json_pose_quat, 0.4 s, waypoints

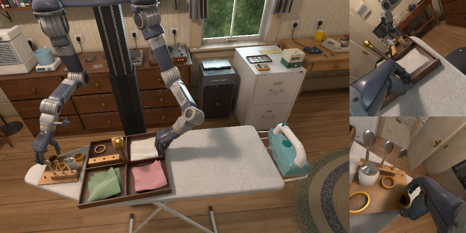R 450 -286 914, 0 0 -100, 86 -50 0, 50, tips 15 14 124, 23 79 125, 6 80 125, -10 40 66, -22 39 60. L 446 233 906, 0 -14 -99, 1 99 -14, 1, tips 15 -39 124, 21 -55 126, 4 -55 125, -13 -54 122, -28 -51 108. Base. Camera 1123 263 1649, -77 3 -64, 8 100 -5
{"right": {"position": [0.450, -0.286, 0.914], "rotation": [0.001, -0.867, -0.499, 0.001], "gripper": 0.050, "thumb": [0.015, 0.014, 0.124], "index": [0.023, 0.079, 0.125], "middle": [0.006, 0.080, 0.125], "ring": [-0.010, 0.040, 0.066], "little": [-0.022, 0.039, 0.060]}, "left": {"position": [0.446, 0.233, 0.906], "rotation": [0.001, 0.004, 0.998, -0.068], "gripper": 0.001, "thumb": [0.015, -0.039, 0.124], "index": [0.021, -0.055, 0.126], "middle": [0.004, -0.055, 0.125], "ring": [-0.013, -0.054, 0.122], "little": [-0.028, -0.051, 0.108]}, "base": [0.000, 0.000, 0.000]}

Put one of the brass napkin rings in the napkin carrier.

{"right": {"position": [0.450, -0.286, 0.906], "rotation": [0.001, -0.867, -0.498, 0.000], "thumb": [0.015, 0.015, 0.124], "little": [-0.021, 0.039, 0.059]}, "left": {"rotation": [0.001, 0.004, 0.998, -0.069], "gripper": 0.000, "thumb": [0.015, -0.059, 0.116], "index": [0.020, -0.039, 0.120], "middle": [0.004, -0.051, 0.124], "ring": [-0.013, -0.053, 0.122], "little": [-0.027, -0.051, 0.108]}}
